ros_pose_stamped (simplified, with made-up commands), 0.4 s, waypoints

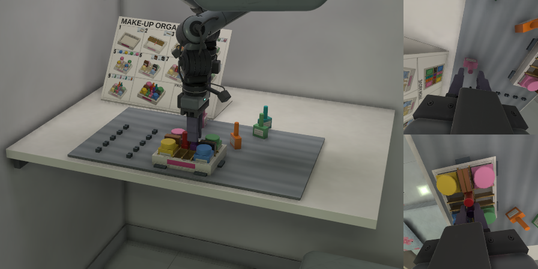R 216 90 85, 0 0 -100, 89 -46 0, 19. L 460 28 109, -1 0 -100, -93 37 1, 32. Base. Camera -1319 312 767, 90 -14 -40, -14 -99 3
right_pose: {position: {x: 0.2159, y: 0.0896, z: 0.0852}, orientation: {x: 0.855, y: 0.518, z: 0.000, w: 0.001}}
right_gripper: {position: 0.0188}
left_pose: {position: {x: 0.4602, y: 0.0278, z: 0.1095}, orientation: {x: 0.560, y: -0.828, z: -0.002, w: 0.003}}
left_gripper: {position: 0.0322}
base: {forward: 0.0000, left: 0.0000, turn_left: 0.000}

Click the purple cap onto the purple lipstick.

right_pose: {position: {x: 0.2155, y: 0.0886, z: 0.0821}, orientation: {x: 0.855, y: 0.518, z: 0.000, w: 0.001}}
right_gripper: {position: 0.0002}
left_pose: {position: {x: 0.4601, y: 0.0275, z: 0.1094}, orientation: {x: 0.560, y: -0.829, z: -0.002, w: 0.003}}
base: {forward: 0.0001, left: 0.0001, turn_left: 0.000}
